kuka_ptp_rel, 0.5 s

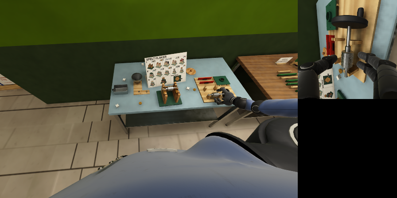R joints 70 91 -130 103 18 -16 -90, 562 -758 70, 74 -9 -67, -66 8 -74, 57, tips 0 -41 176, 15 39 178, -15 39 178. Torso joints 934. Base. Camera 121 -26 903, 53 -10 -84, -20 -98 -1

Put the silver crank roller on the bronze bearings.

PTP_REL {A1 0.10, A2 -1.51, A3 -0.22, A4 -1.49, A5 0.05, A6 0.03, A7 1.02}
GRIP(57.6)
SET_torso({t1 -3.6})
